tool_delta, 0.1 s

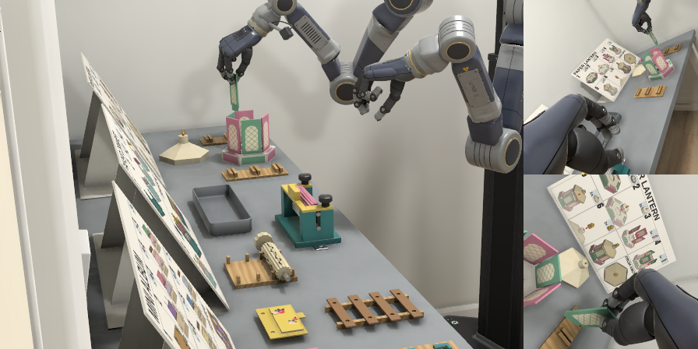R -91 443 2222, -17 93 33, -90 -2 -43, 0, tips 15 38 125, 24 52 126, 7 52 126, -10 42 58, -21 41 53. L 209 420 1722, -29 94 18, 81 34 -48, 16, tips 15 -31 125, 23 -63 126, 7 -62 125, -10 -40 66, -21 -39 59. Base. Camera 630, -1 30 95, 100 4 0

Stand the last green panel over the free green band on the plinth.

R525482459496500490500t501508498i499495498m500496498r500500500l501499501 L500500500500500500501t500500500i500500500m500500500r500500500l500500500 B500500500
